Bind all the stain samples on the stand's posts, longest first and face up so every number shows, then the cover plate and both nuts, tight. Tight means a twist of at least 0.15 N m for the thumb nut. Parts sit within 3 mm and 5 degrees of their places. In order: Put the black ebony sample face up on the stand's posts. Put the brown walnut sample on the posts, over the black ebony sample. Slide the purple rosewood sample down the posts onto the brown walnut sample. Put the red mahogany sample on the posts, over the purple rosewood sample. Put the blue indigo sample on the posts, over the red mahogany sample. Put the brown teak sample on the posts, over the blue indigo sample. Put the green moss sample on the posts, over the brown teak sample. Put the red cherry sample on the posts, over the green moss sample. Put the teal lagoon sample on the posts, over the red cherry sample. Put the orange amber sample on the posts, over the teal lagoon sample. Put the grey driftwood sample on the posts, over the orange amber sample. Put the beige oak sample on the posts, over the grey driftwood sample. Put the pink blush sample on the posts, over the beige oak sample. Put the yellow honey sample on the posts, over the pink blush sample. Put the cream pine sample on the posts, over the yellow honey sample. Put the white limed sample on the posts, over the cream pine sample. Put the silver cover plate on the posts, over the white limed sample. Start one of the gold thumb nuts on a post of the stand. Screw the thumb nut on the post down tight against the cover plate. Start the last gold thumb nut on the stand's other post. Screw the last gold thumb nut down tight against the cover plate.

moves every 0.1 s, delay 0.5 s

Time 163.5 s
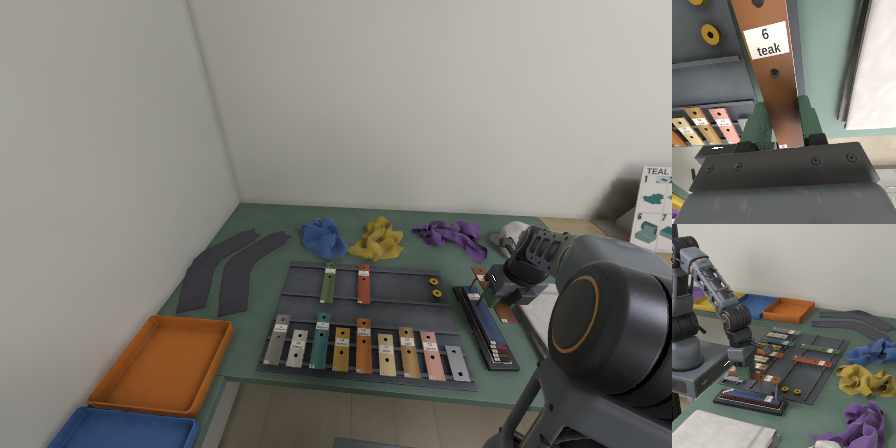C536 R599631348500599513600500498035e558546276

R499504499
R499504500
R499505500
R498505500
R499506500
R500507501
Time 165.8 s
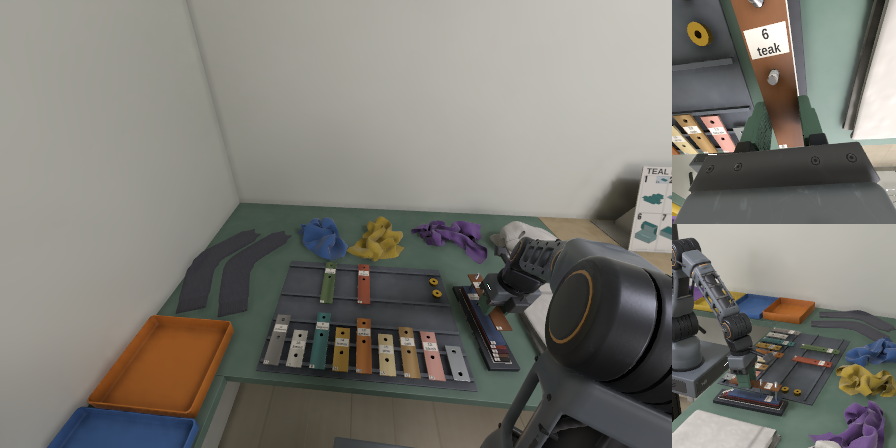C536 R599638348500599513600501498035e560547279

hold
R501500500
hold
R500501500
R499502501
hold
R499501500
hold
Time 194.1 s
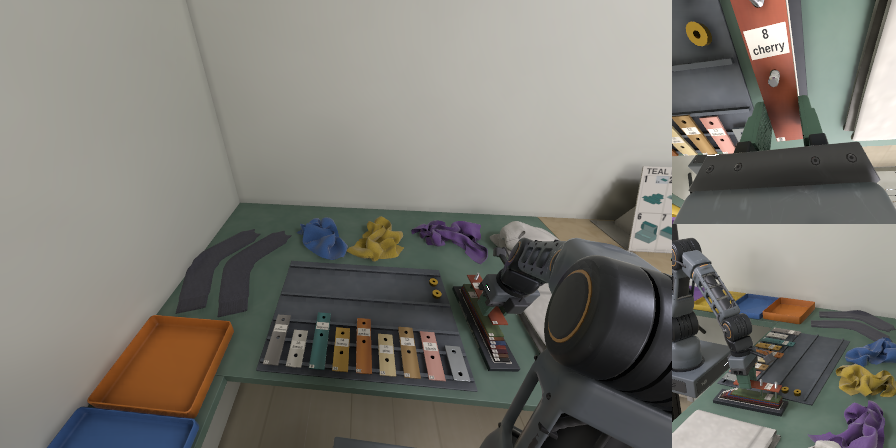C536 R599639348500599513600500498035e560547279

R500502500
R500504500
R500508500
R500510500
R500511500
R500510500
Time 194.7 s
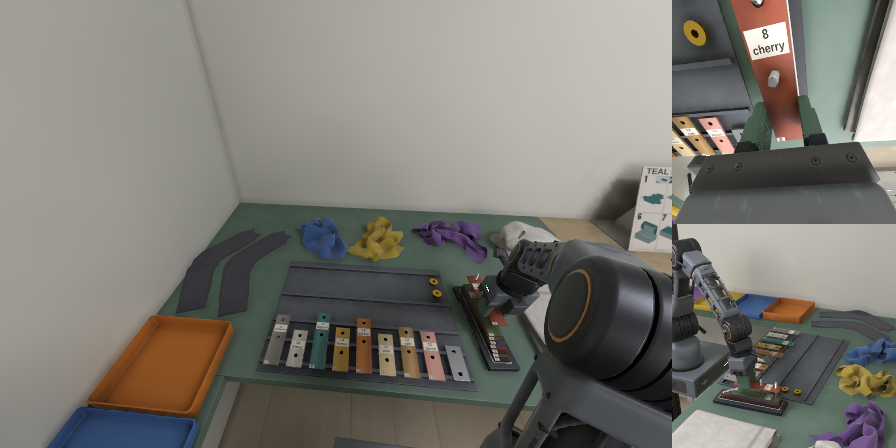C536 R599639347500599513600500498035e560547279

R500509500
R501506500
R501503500
hold
hold
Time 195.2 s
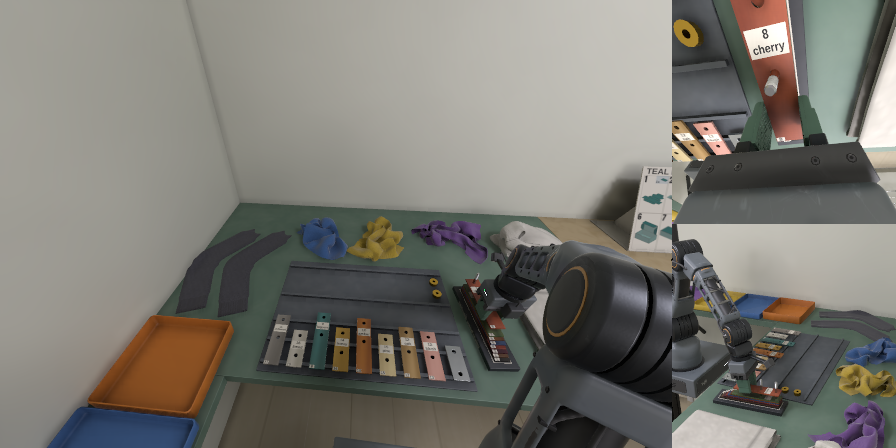C536 R599643348500599513600500498035e561548281

R500500500500500500515
R500500500500500500509
hold
hold
hold
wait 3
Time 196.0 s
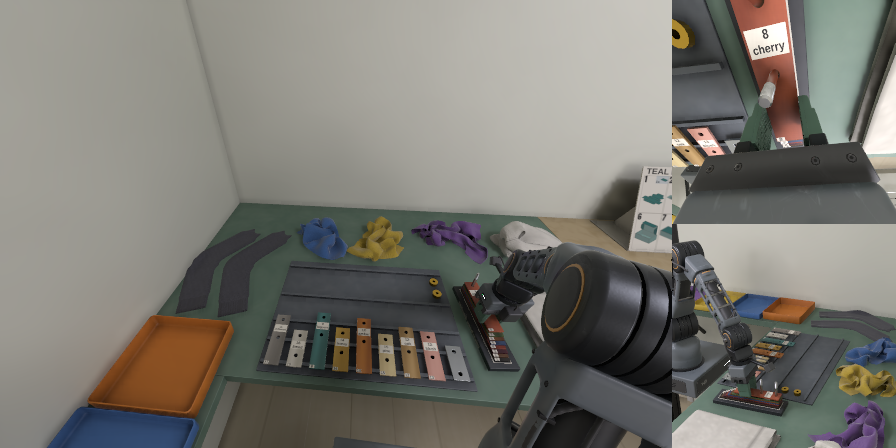C536 R599646348500599513600500498035e562548282

R500494500
R498487500
R494481499
R489478498
R477483498
R464491498
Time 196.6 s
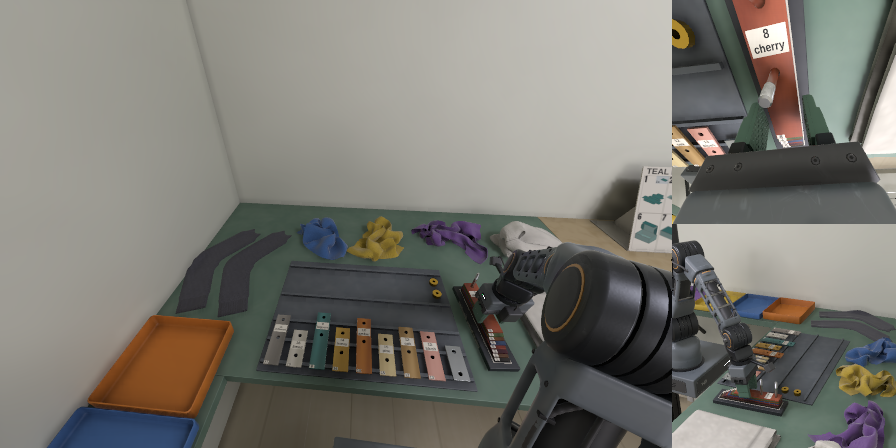C536 R599646348500599513600500498044e562548282

R456498497
R453502495
R451503493500501500500
R449502491
R450502490500501501500
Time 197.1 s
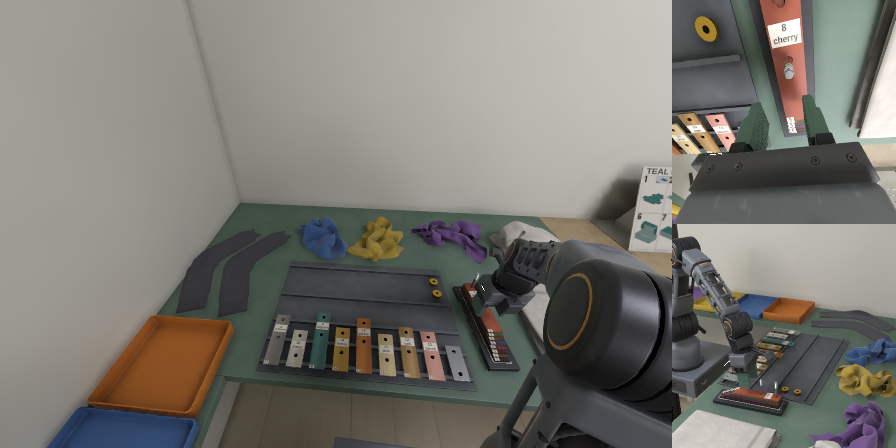C536 R594638347500599513600500498044e557546277

R452503490499501501500
R452505490
R452505490500501501500
R452504490
R452503491500501501500
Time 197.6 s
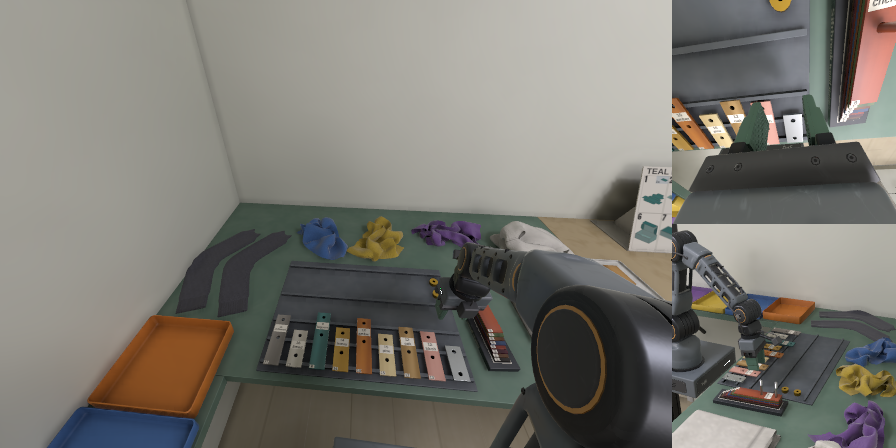C536 R569638344501599513600499497044e549543268

R452503491500501500500
R453503490500501500500
R453503489500501501500
R452504490
R451505491500501501500
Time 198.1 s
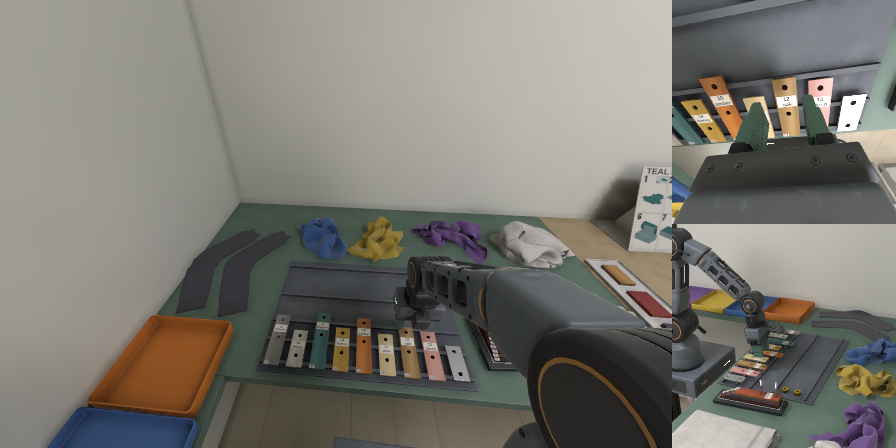C536 R543640339501599513600500495044e545542262

R451505491499502501500
R454505492
R459505493
R466509493
R474512494
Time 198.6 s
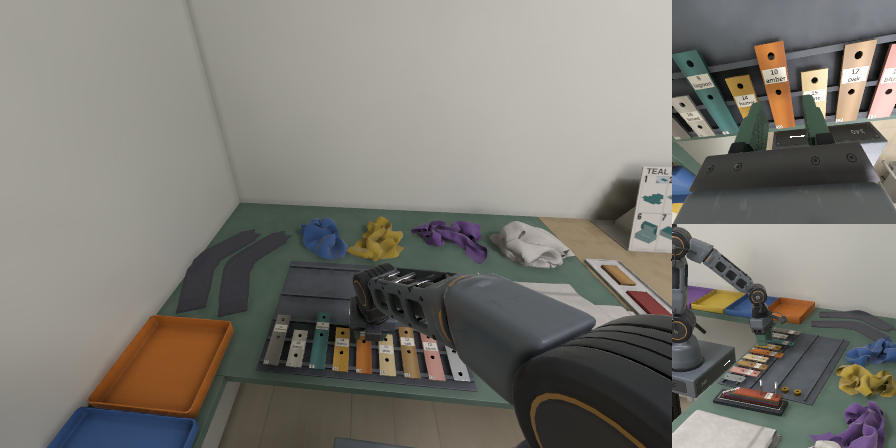C536 R518641333501599513600499493044e543542263

R485514497
R494512499
R499507500
hold
hold
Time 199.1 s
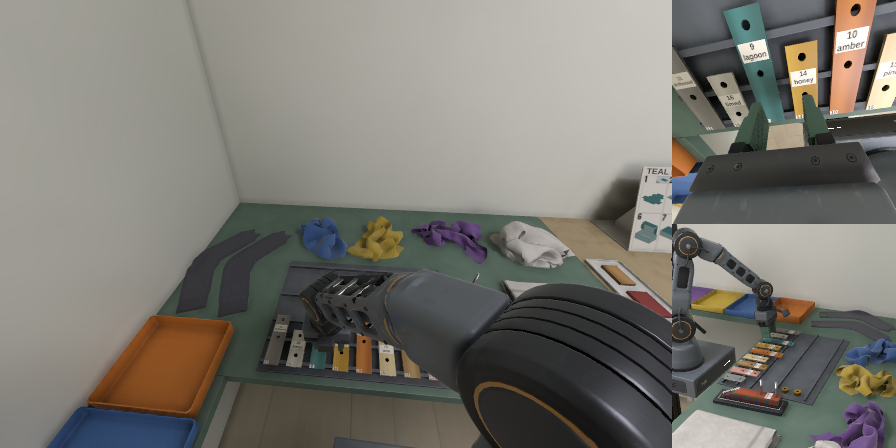C536 R496645329502599512600500491044e535544269

R499503501
R498506501
R497509501501501500500
R498509501
R498508500
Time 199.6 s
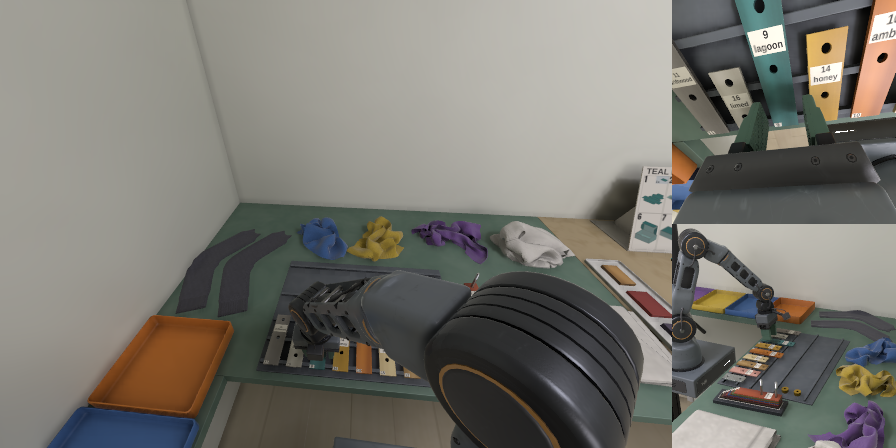C536 R492649328501599512600500492044e532545272

R499505500
R500503499
R500502499
hold
hold
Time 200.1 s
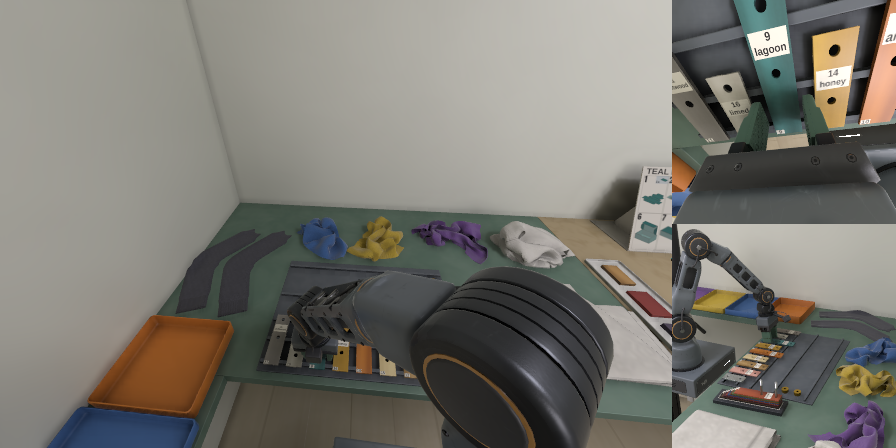C536 R491653328501599513600500491044e530546274

R501500500500500500494
hold
R500500500
hold
R500500500500500500494
hold
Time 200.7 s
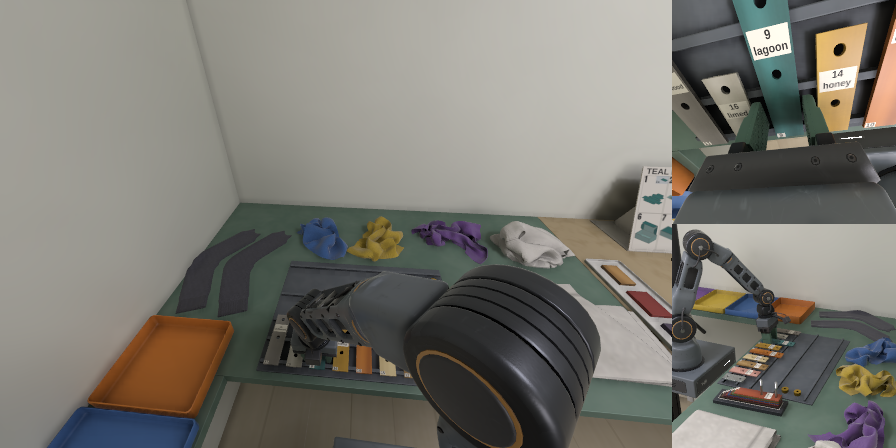C536 R490654328501599513600500491044e529546275

R500500500500500500494
hold
R500500500500500500494
hold
hold
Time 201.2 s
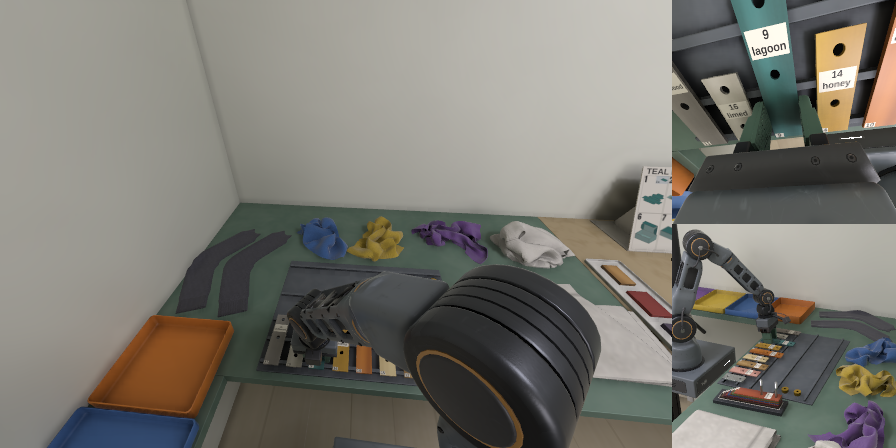C536 R490654328501599513600500491035e529546275

R500494500
R501488500
R502480501
R504476502
R514473502
R525473503
R537480504500499500500
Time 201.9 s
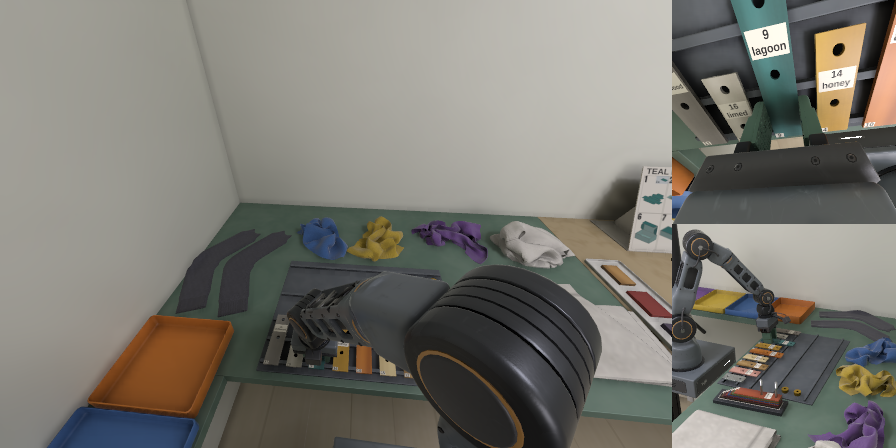C536 R490654328501599513600500491035e530546274

R546488506
R550492508500499499500
R550493510500499499500
R550493511500499499500
R552493511500499499500
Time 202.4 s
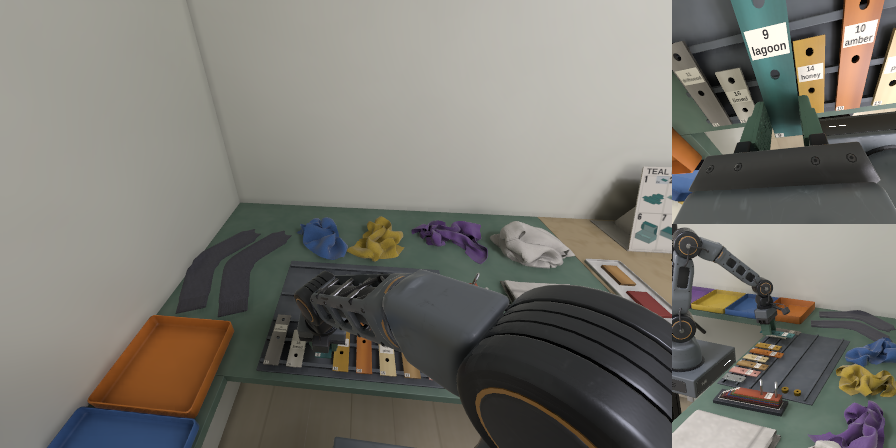C536 R496641329501599513600501491035e537543267

R551492510500498499500
R550492509
R551492509500499499500
R553492510500499499500
R553493510
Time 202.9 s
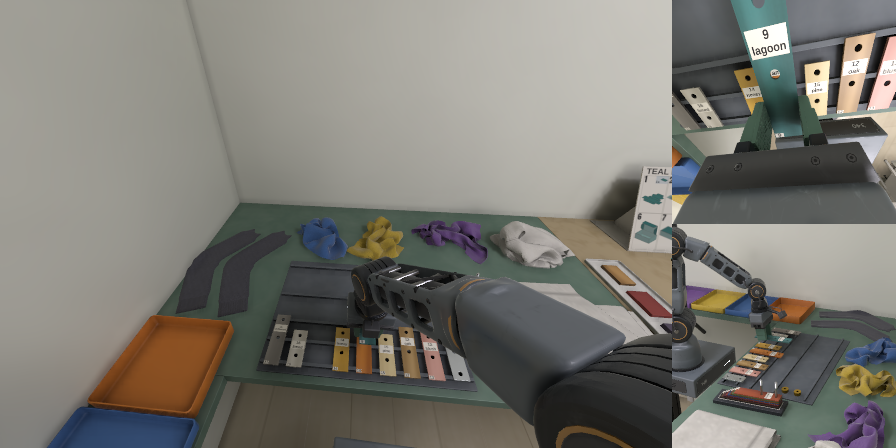C536 R522636333500599513600501493035e544542258

R553495510500499499500
R552496510
R551496510500499499500
R552496510500499499500
R553497511500499500500
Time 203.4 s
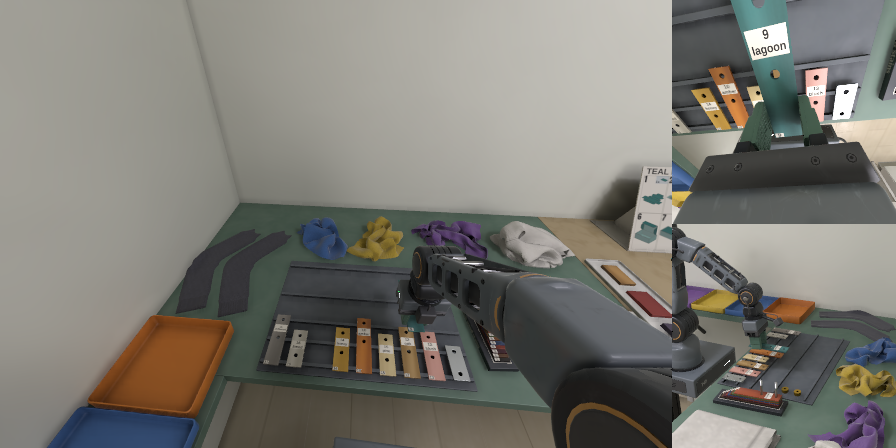C536 R549632338500599513600501496035e546542257

R549499511500499500500
R542501509
R535502507
R528503505
R518505503
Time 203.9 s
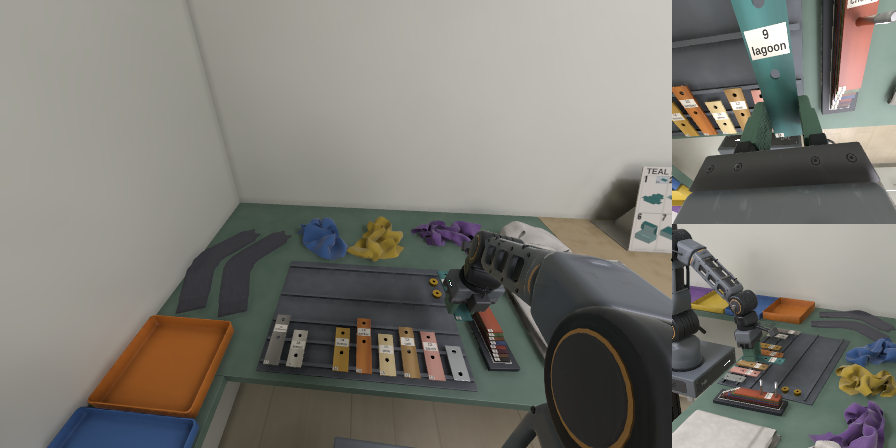C536 R576629343500599513600501498035e549543265

R510507502
R504506502
R501504501
hold
R499501500
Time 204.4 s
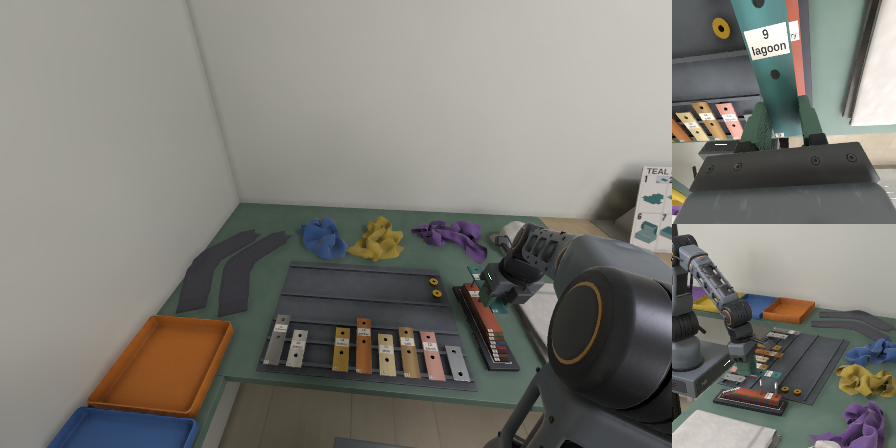C536 R597629347499599513600501499035e557545274

hold
hold
hold
R499501500
R499503500
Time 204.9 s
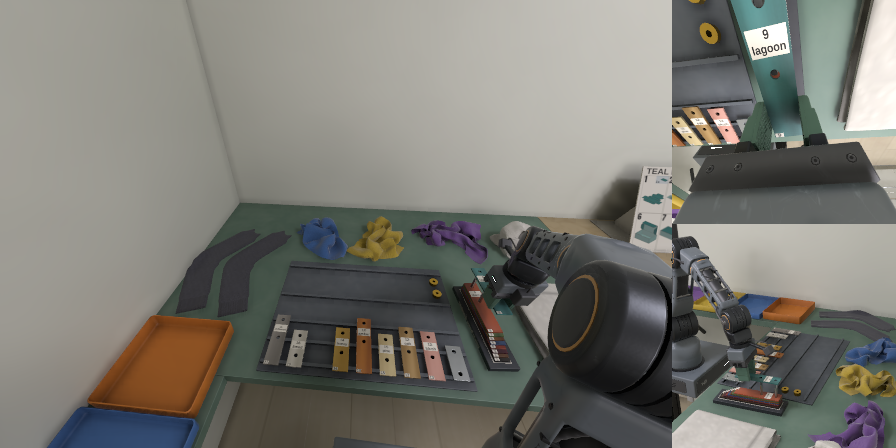C536 R599631348500599513600501499035e559546276

R500504500
R501505500
R500506500
R500506500
R499506500
R499506500
R499506500
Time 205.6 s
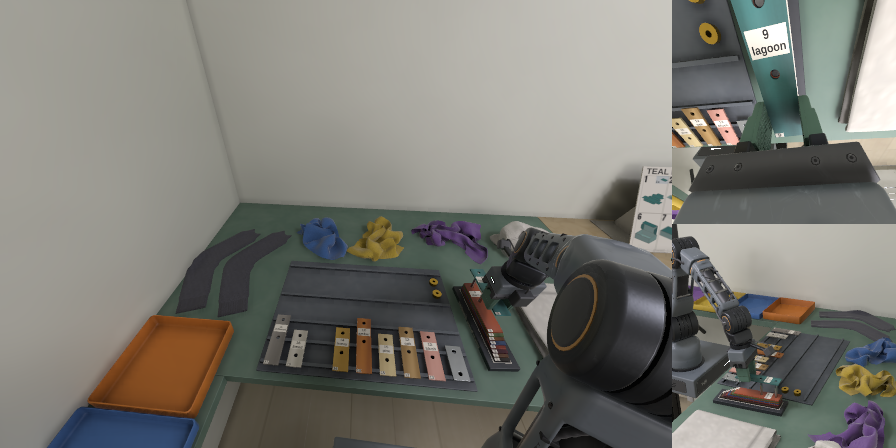C536 R599633348500599513600501499035e559546277

R500504500
R500503500
hold
hold
hold
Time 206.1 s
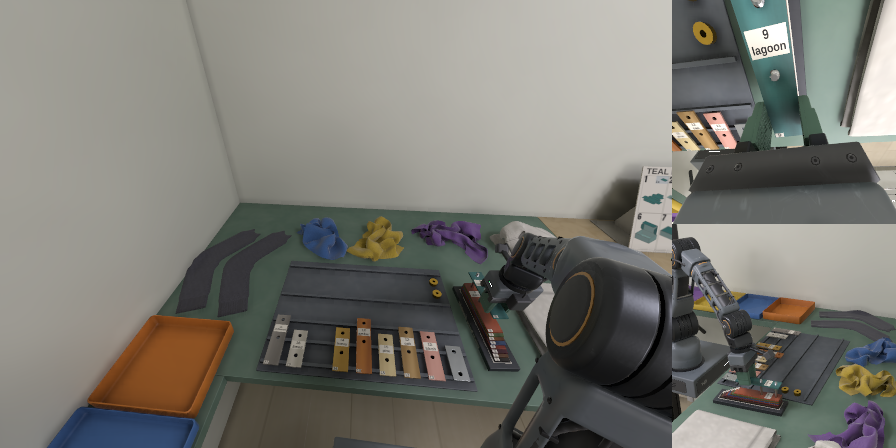C536 R599636348500599513600501499035e559546278

R501501500
R501503501
hold
hold
R499501501
R499501500
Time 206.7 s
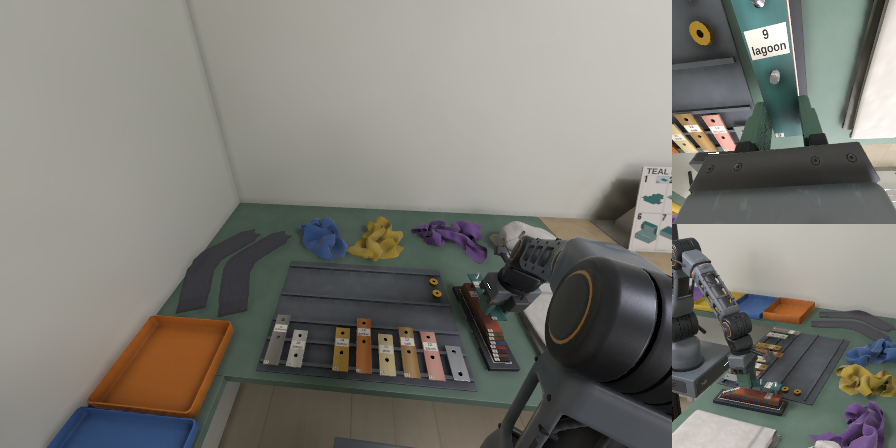C536 R599637348500599513600501499035e560547278

hold
hold
hold
hold
R501500500
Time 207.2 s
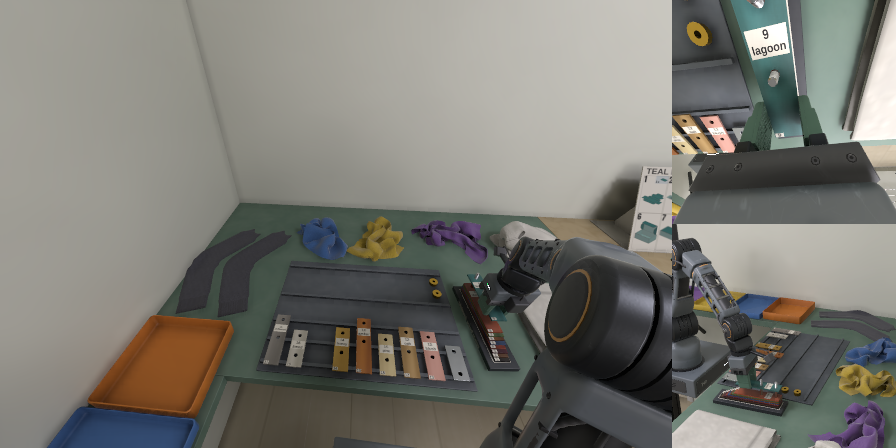C536 R599638348500599513600501498035e560547279

R501501501
hold
hold
R499501501
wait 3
R500503500
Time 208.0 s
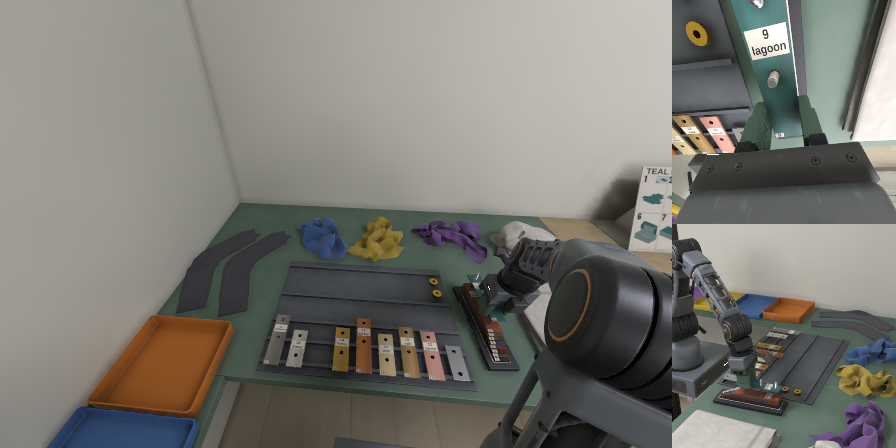C536 R599639348500599513600501499035e560547279

R500505500
R500507501
R500508501
R500510501
R499511500
R500508500
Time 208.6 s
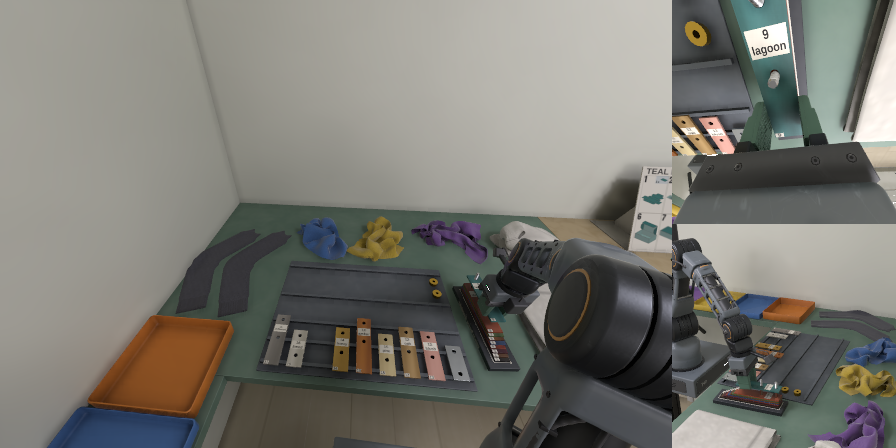C536 R599640348500599513600501498035e560547279

R500506500
hold
hold
hold
R500500500500500500515
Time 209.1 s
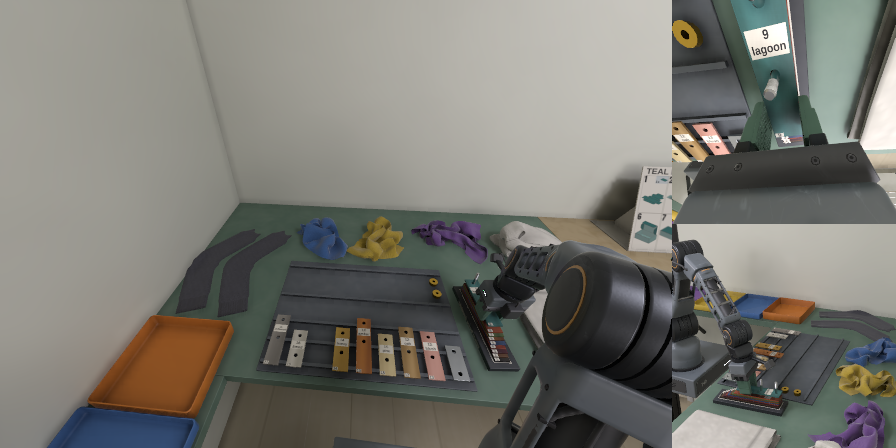C536 R599644348500599513600501498035e561548281

R500500500500500500509
hold
hold
hold
hold
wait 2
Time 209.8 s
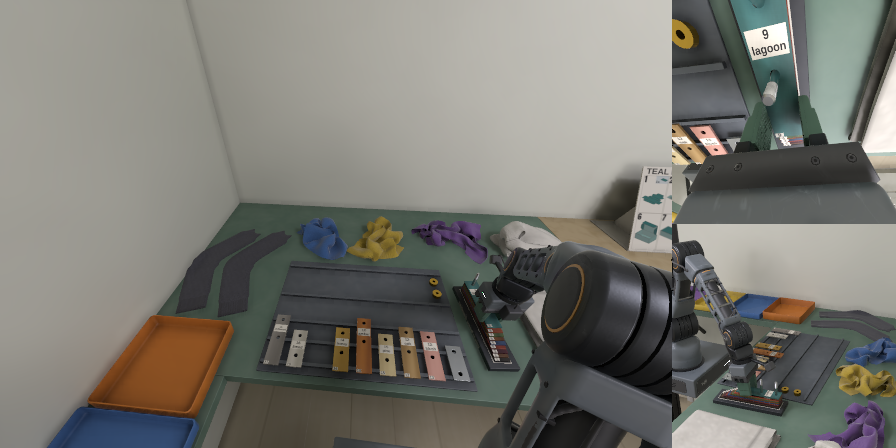C536 R599645348500599513600501498037e562548282

R500494500
R499487500
R493481499
R485479498
R473483498
R462491498
R453498495500501500500
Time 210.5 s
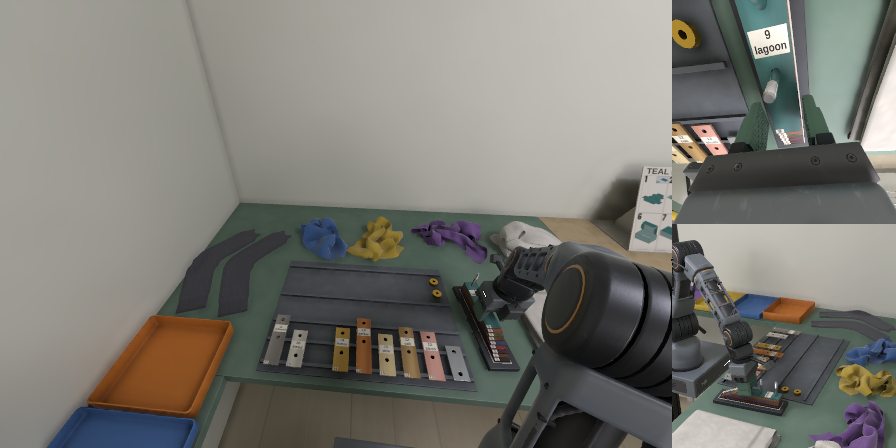C536 R599644348500599513600501498044e562548281

R449503490
R448505486500501500500
R449505485500502500500
R448505484
R447505483500501501500
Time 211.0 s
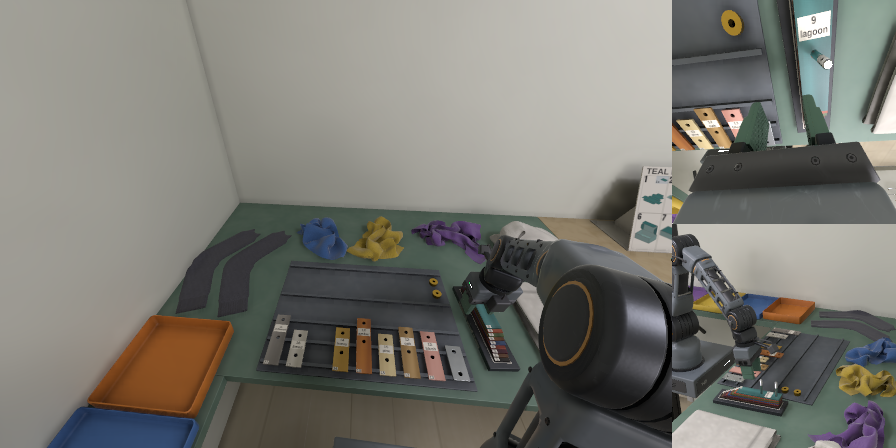C536 R585636347500599513600500498044e555545275

R448505483499502501500
R449505482
R450505482500501501500
R450505482500502501500
R453505484
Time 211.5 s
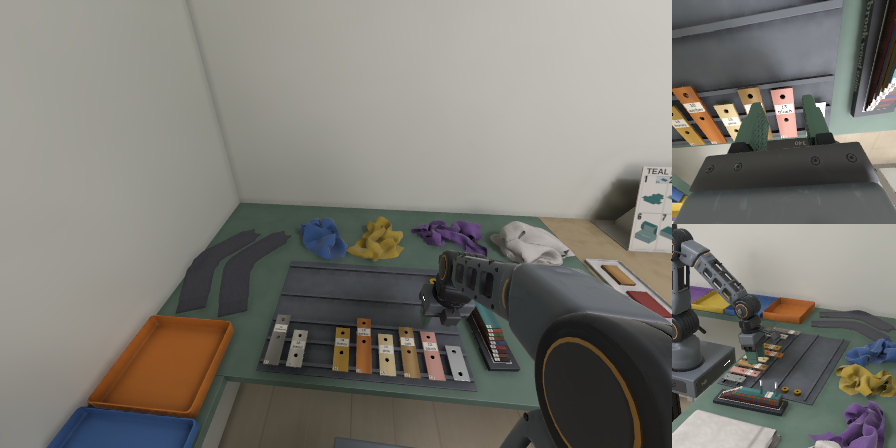C536 R555639338501599513600499495044e546542262

R456506486
R464509489500501501500
R475513492
R486516496
R495516499
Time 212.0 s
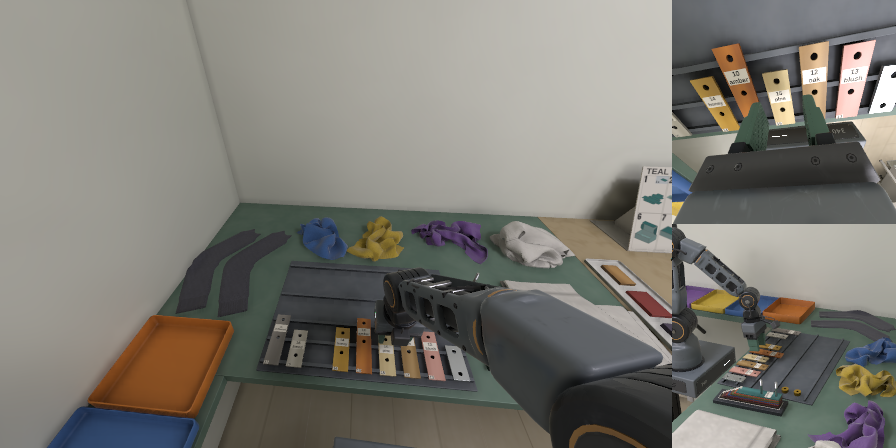C536 R531641330502599513600499492044e545542257

R499510500
hold
hold
hold
R501503500
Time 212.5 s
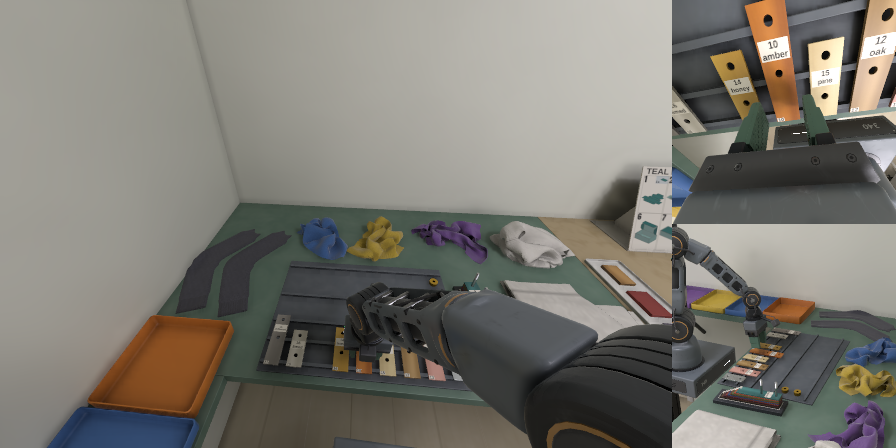C536 R517647326501599513600500491044e543542260

R501507499
R501509499
R500510500
R500509500
R500507500
R500504500
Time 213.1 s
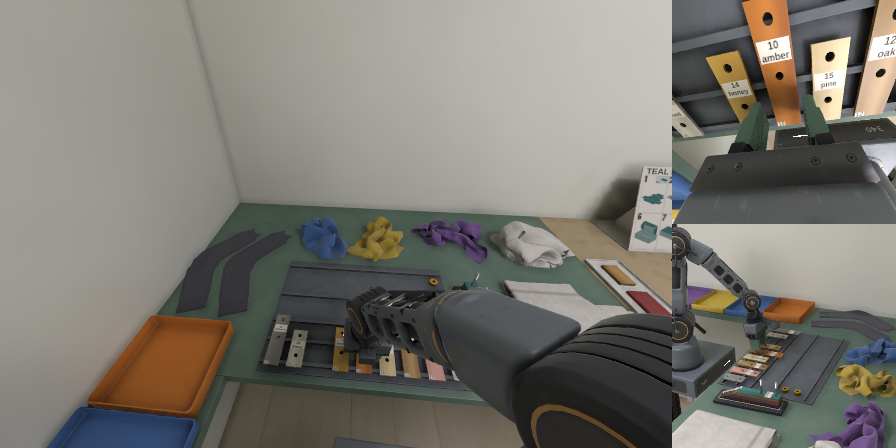C536 R517649326501599513600500491044e542542262

hold
hold
R500500500500500500494
hold
hold
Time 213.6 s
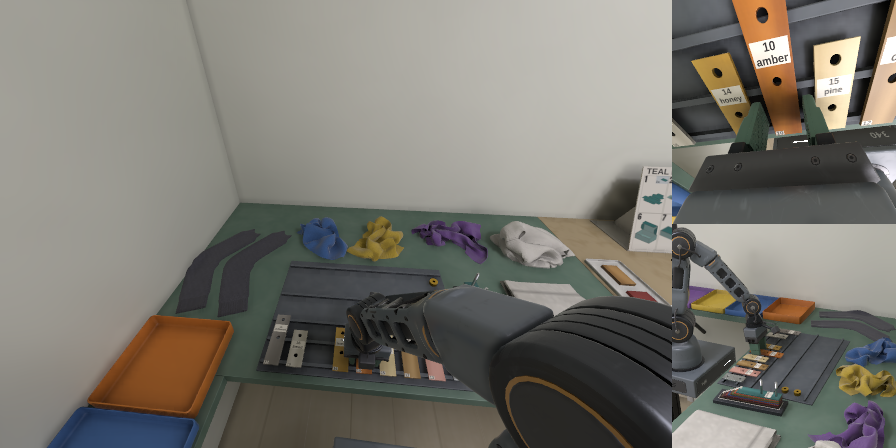C536 R518654325501599513600500491044e541543266

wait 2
R500500500500500500494
hold
R500500500500500500494
hold
R500500500500500500494
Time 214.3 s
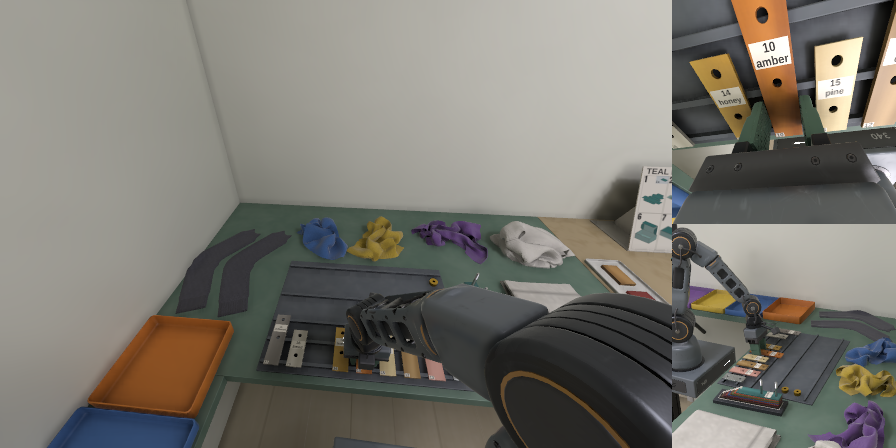C536 R518654326501599513600500491038e541543266

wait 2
R501495500
R501489499
R502482500
R504477500
R511472503
R519470506500499500500
R532476510
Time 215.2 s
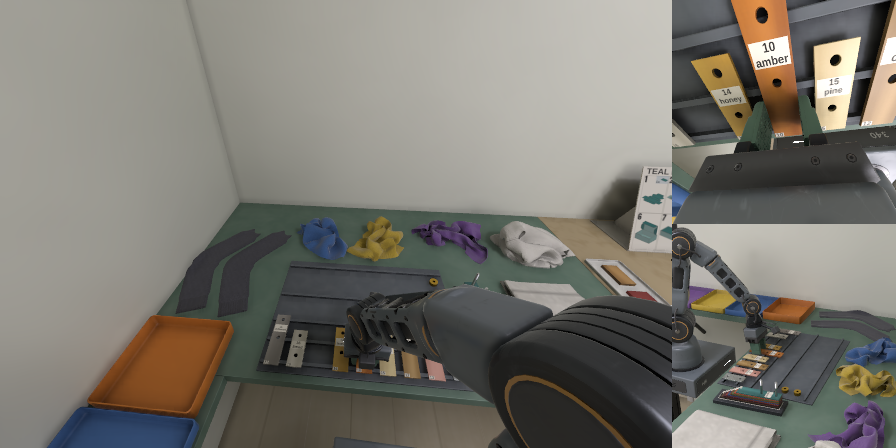C536 R518653325501599513600500491035e541543266

R542483512500499499500
R547487514500499499500
R549488515500498499500
R549488515
R548489516500499499500
